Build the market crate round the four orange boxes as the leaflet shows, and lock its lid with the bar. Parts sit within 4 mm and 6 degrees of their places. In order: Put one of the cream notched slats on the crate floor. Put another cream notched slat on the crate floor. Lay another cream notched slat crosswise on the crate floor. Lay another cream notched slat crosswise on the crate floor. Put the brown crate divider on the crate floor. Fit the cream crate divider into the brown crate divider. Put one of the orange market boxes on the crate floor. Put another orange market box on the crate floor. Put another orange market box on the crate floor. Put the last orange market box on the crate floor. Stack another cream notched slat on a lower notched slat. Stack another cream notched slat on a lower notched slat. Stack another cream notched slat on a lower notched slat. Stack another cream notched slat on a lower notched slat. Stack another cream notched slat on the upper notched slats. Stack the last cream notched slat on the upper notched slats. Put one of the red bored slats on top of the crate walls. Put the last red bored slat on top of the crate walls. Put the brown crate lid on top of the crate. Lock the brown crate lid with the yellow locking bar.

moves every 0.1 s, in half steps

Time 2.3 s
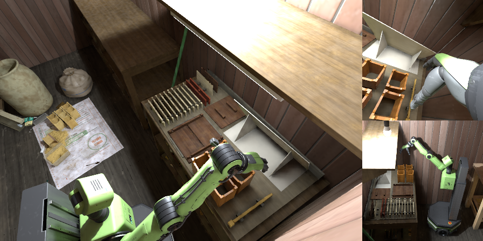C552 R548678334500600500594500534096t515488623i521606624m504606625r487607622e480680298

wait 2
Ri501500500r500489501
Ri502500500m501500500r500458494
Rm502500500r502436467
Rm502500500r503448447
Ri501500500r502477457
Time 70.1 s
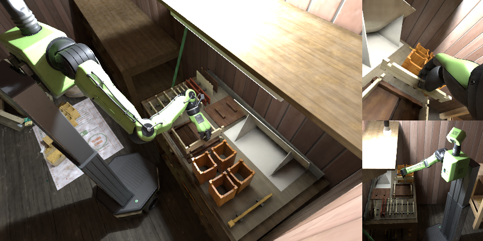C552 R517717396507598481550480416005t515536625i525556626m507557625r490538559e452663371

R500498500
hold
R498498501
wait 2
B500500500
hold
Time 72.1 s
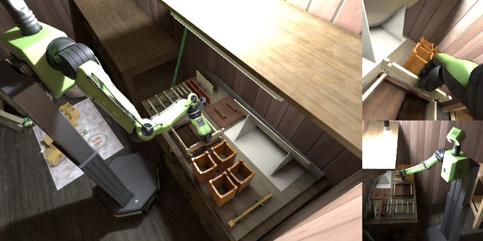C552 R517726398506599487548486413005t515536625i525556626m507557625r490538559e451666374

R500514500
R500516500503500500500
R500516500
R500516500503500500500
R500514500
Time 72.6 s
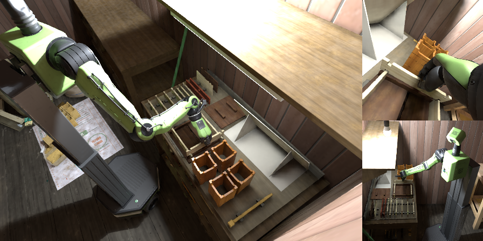C552 R517730398505599489548488413005t515536625i525556626m507557625r490538559e450667376

R500516497501500502500
R500518497501500502500
R500512500
hold
hold
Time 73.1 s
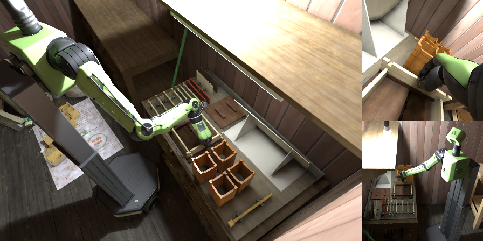C552 R518733398504599490548490413005t515536625i525556626m507557625r490538559e450668376

hold
hold
R500500500500500500500
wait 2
Rt500504499i500498499m500498499
R500498500t500499500i500499500m500499500
R500496500t500498500i500502500m500502500
R500492500t500498500i500503500m500503500
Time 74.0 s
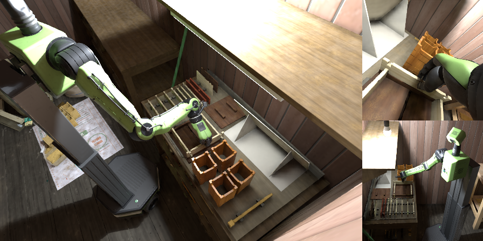C552 R518733398504599490548490413008t515534625i525557626m507558625r490538559e450668376

R498480501497500500500t500497500i500505500m500505500
R498466501496498498500i500505500m500503500
R506464501495490496500t500499500i499504500r500501504
R514468499496482498500i499501500
R520476500496476498500r500501504
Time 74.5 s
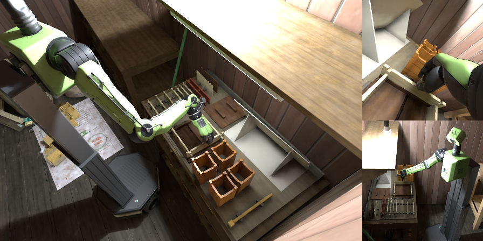C552 R519725398507599487556486418015t515532625i524562626m507561625r490538562e451665373

R518484501497474500500r500502504
R516488501497476500500
R513490501497482500500
R507494500499490498500
hold
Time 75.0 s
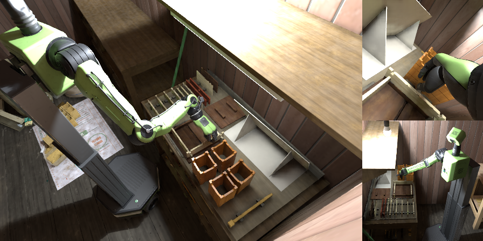C552 R523723398509599487568484428014t515532625i524562626m507561625r490540566e452662369

hold
hold
B498500505
B495500515
B491500527
R500498503i500500499 B487500538
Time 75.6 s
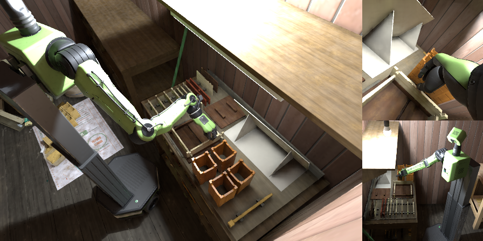C552 R523723403510599487570484431014t515532625i524562626m507561625r490540566e452662371

B483499548
B480499557
R498500501 B477499564
B475499570
R498500501 B473498577
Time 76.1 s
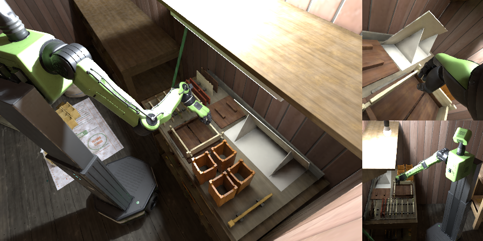C552 R516723428512599490583484447014t515532625i524562625m507561625r490540566e454662382

R498498501500500500500 B472498581
B471498582
B471498582
B471498584
B472498581
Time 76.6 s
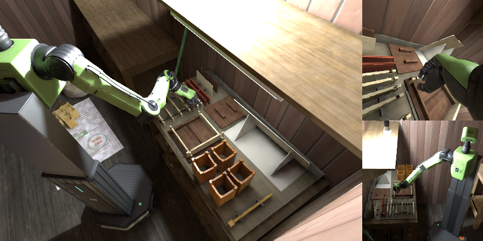C552 R499722460514599494595484473014t515532625i524562625m507561625r490540566e453662399

B473498577
B475498571
B478498564
B481499555
R500502500 B484499546
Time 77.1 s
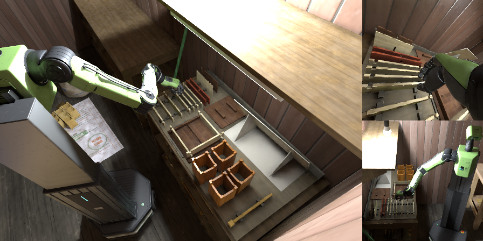C552 R478722482516599497599484498014t515532625i524562625m507561625r490540566e449662411

B487499537
R502502499 B490499527
B495500514
R502500499
hold
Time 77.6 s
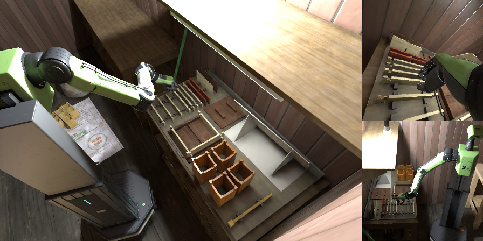C552 R470723488516599499599484506014t515532625i524562625m507561625r490540566e447662415

hold
hold
hold
R511508502500492500500
R525516504502482499500
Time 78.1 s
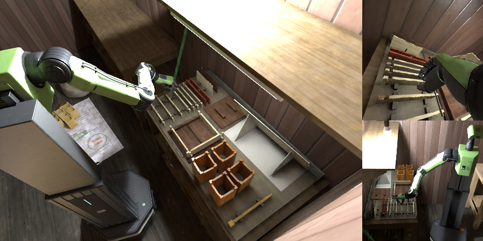C552 R471723488516599499598484507014t515532625i524562625m507561625r490540566e447662415

R539524506502474499500
R545528507502468499500
R546530506502466499500
R548530505502466499500
R545528504503468500500
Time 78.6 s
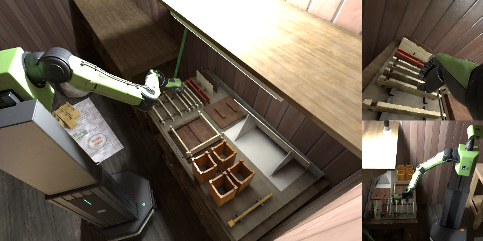C552 R482731490517598504593482533014t515532625i524562625m507561625r490540566e451658411

R540526503503472500500
R531524502501478502500
R521522502501484502500
R510514500
hold
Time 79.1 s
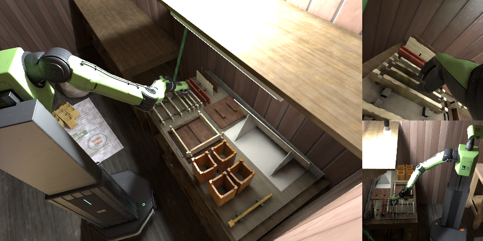C552 R489737491515599508586483549014t515532625i524562625m507561625r490540566e452657410

hold
hold
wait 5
R500502503
R500506503
R500518503500500503500
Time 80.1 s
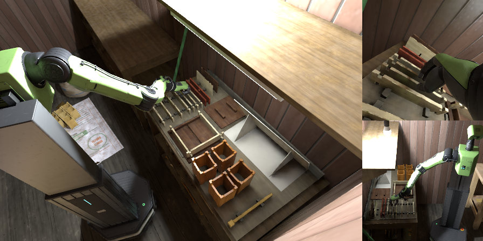C552 R489737491515599509586483549014t515532625i524562625m507561625r490540566e452658410

R500526500498500504500
R500526500
R500518500500498503500
hold
R500502500500500500500
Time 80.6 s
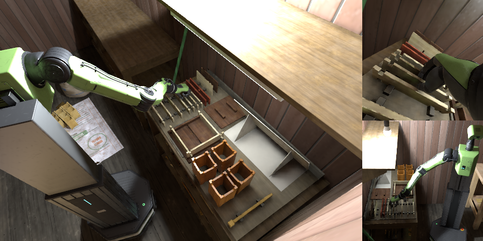C552 R489742491512599508586485550014t515533625i524562625m507561625r490540566e449661412

hold
R500504500
hold
Rm499501500
hold
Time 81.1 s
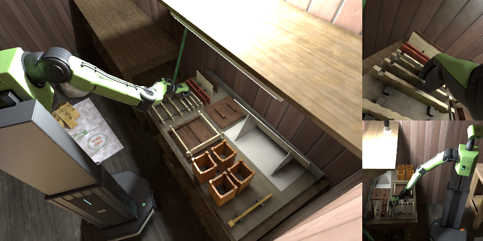C552 R489742492512599508586485549014t515532625i524562625m506561625r490540566e449661412

hold
Rt500504500i500498501m500499501
Rt500506500i500496501m501496501
Rt500506500i500495500
Rt500506500i500493500m500495500
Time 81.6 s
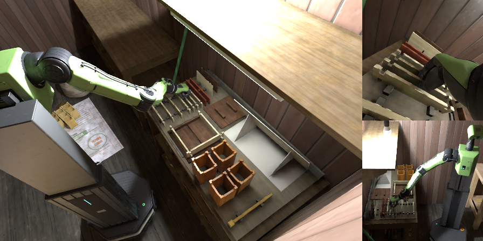C552 R489742491512599508586485549007t515536625i524558626m507558626r490540566e449661412

Rt500501499m500499499
Rt501506498i499497499m500497499
Rt501511496i498495497m500496498r500500497
Rt501512496
Rr500500497
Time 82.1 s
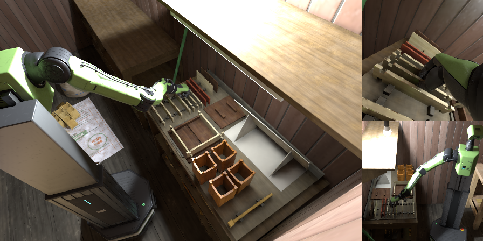C552 R489742491512599508586486549005t515538624i524557626m507558626r490540563e449661412

Rt501510497r500500497
Rm499495498
Rr500500497
hold
Rr500498499
Rt501508497m500497498
Rr500498499
hold
Rt501508498m500497499
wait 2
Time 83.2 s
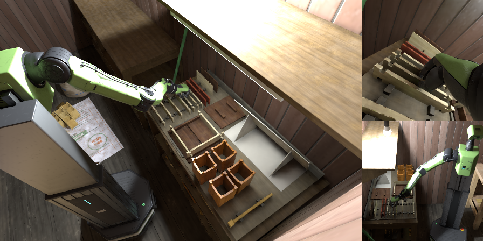C552 R489743491512599508586486549005t515537624i524557626m506558625r490538558e449661412

hold
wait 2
R500484500500500497500
R500464500502500496500
R500446500505500494500
R497438500504502492500
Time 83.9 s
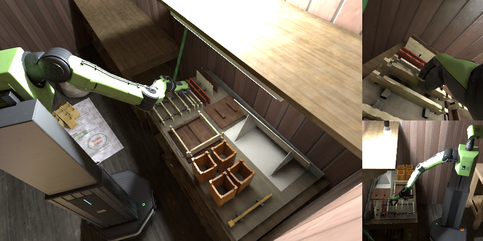C552 R489735491516598510585482549005t514537625i523557626m507558625r490538558e453657410

R493438500504512492500
R487448502505522494500
R487464502503530498500
R486476505502536499500
R488486504501538502500
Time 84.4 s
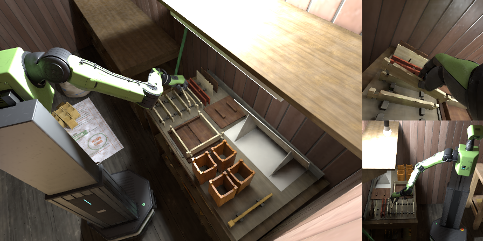C552 R486724492521597508594477527005t514537625i523557626m507558625r490538558e455654411

R488490504501538502500
R488490501500538503500
R488492501500538503500
R490492500500536503500
R490492500501536504500
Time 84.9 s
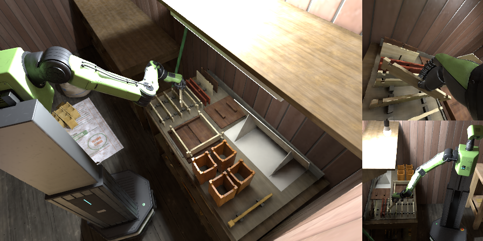C552 R484722492520598501598480494005t514537625i523557626m507558625r490538558e448660419

R490490500501536504500
R489492498501538504500
R489492498500538503500
R487492499498538504500
R487490499498536504500
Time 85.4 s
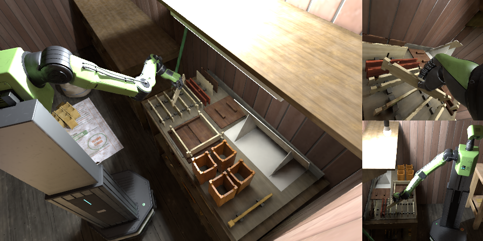C552 R481720492516599495591484462005t514537625i523557626m507558625r490538558e442662430

R487490499500536503500
R489490498500536503500
R488490497498538501500
R488490497498536501500
R487492499498530501500
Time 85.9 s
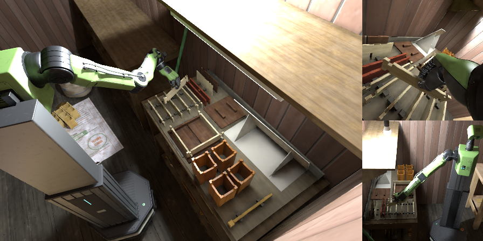C552 R477718491512599490574485435005t514537625i523557626m507558625r490538558e436660441

R490494500498524501500
R492494499498518501500
R495496496498512501500
hold
R500498500500500500500
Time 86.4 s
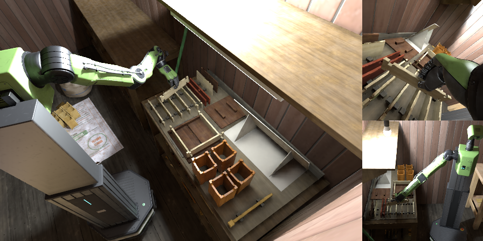C552 R476717491510599488567484427005t514537625i523557626m507558625r490538558e434658446

hold
hold
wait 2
B496500496
B484500487
B467501474
